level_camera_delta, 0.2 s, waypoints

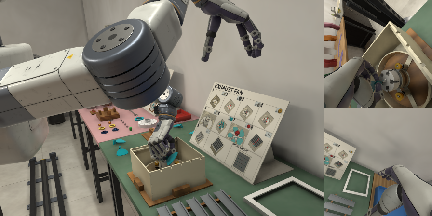R 154 86 676, 0 100 0, 98 0 17, 96, tips 15 -12 123, 21 106 124, 4 106 125, -13 107 122, -28 104 102. L -19 458 876, 34 92 -22, 81 -16 56, 0, tips 18 -35 106, 19 -55 108, 6 -45 63, -10 -43 56, -22 -42 51. Base. Camera 1346, -2 29 96, 100 8 0

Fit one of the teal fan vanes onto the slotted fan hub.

R500500500t500500500 L499502500500500500501t501496499i501505497m500500500r500501500l500500500 B500500500
